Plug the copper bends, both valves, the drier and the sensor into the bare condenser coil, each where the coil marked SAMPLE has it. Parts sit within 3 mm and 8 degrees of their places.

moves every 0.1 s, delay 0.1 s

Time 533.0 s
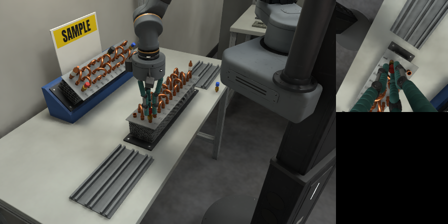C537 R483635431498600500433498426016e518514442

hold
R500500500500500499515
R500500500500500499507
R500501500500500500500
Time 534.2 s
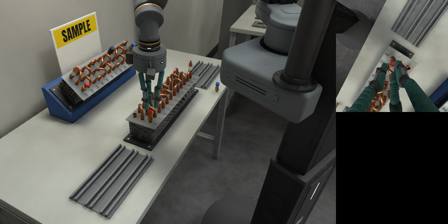C537 R483629432498600500433499426023e522508444

R536501538
R539501542500500499500
R539499542
R538497540e528491523
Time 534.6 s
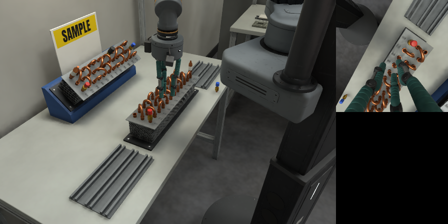C537 R498626449497600500433498426033e532502454

R538497540
R538500541500500498500
R538501542
R539501541
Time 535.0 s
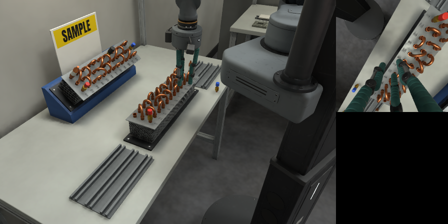C537 R515625468498600500433498426033e543499465

R540501541
R541502543
R539502543
R536502542
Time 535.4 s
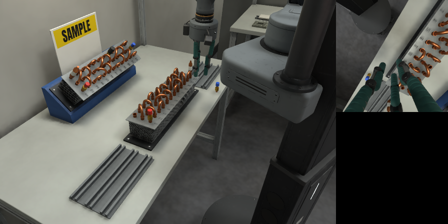C537 R531626486499600499433499426033e553498477

R534508539501500499500
R533516537e520515526
R530527534
R527535530
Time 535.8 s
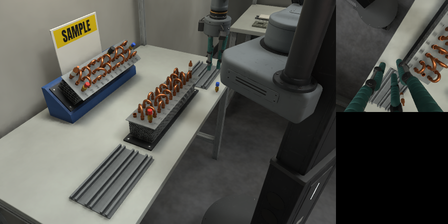C537 R546629504499600499433499426033e564501490

R520537523
R513534516
R506525509
R502515503
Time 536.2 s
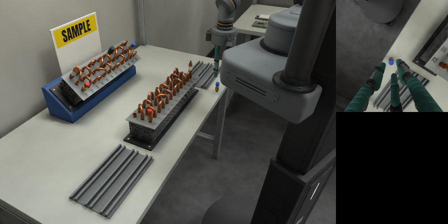C537 R555645515500600499433499426033e566514502

R500507500
hold
hold
R499506500
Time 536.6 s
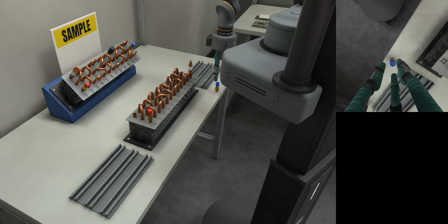C537 R556649515500600500433500426033e565518504

R499512499
R499517499
R499517499
R500514499
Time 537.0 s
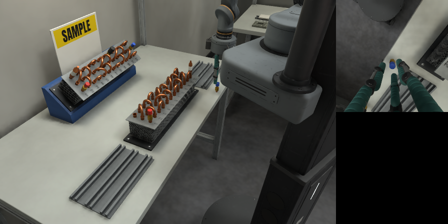C537 R555653515500600500433500426033e564522505

R500509501500500500467
R500505501
R499502500
hold
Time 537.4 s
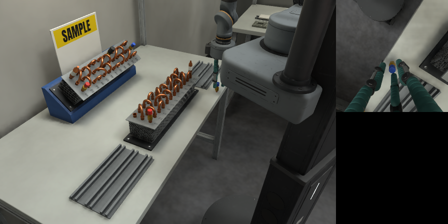C537 R555658515500600500433500426029e563526506

hold
Re505503491
Re505503491
R501500500
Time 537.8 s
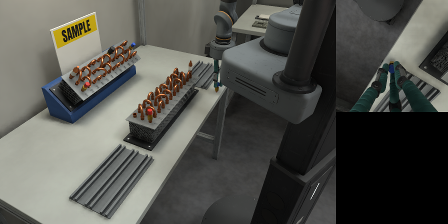C537 R555658515500600500433500426016e563526506

hold
hold
hold
R499493500
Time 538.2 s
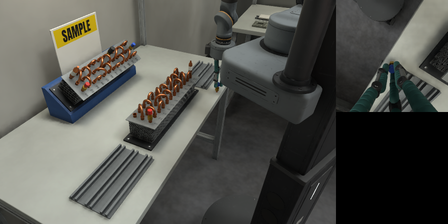C537 R555658515500600500433500426016e564527505

R497484500
R490472499
R481464498
R472462499e491470484
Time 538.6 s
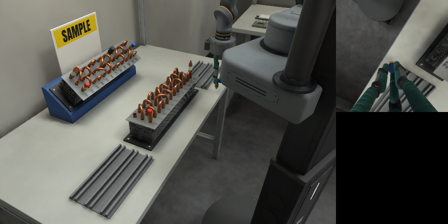C537 R553651515500600500433500426016e564520503

R467463500e490475484
R464464499499500500500
R463466498
R459472499499500500500
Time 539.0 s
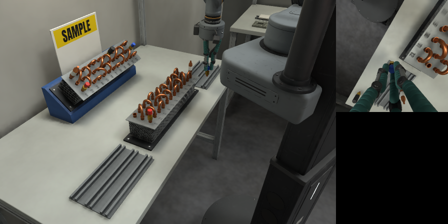C537 R542637514500600500433500426016e560508496

R456479500
R458489499499500500500
R464498499
R476507499500500501500
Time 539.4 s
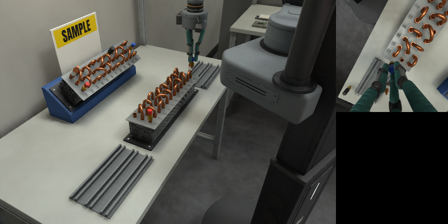C537 R522625513500600498433499426016e551505493

R488513500
R496512501
R500509500
hold
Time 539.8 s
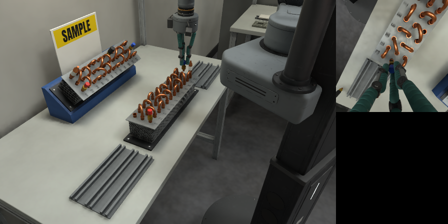C537 R515629513500600498433498426016e545509494

hold
R500500500
hold
hold
R500502501
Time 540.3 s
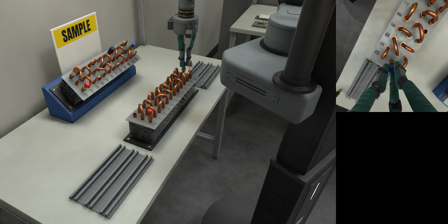C537 R515631513499600498433498426016e545510494

R501504501499500501500
R501505501
R501505500
R501505500
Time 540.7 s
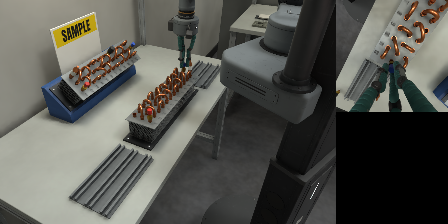C537 R515632513499600497433497426016e545511495

R501505499
R501506500
R500505500
hold
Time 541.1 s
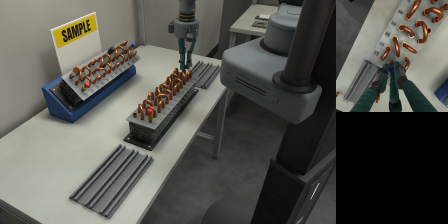C537 R516635513498600497433497426016e545513495

hold
R500500500500500500514
R500500500500500500507
hold
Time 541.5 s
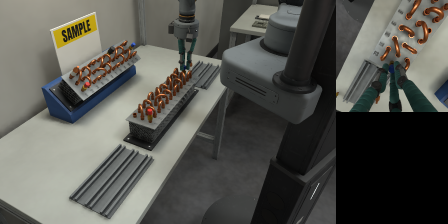C537 R516635513499600497433497426019e544513495

hold
hold
R500494501
R500486501
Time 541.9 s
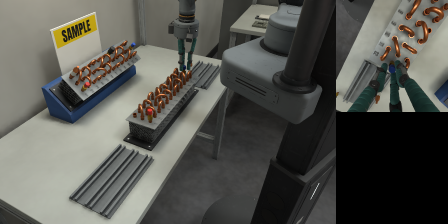C537 R516635513499600497433497426023e544513495

R503483504500501500500
R509485507500502499500
R521491517500504499500
R533496526500507500514
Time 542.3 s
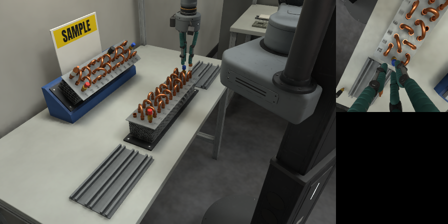C537 R517629515499600497432497427023e547509495

R541498532500509500500e532501515
R543499534500510499500
R542499534500510499500
R541499534501510499500
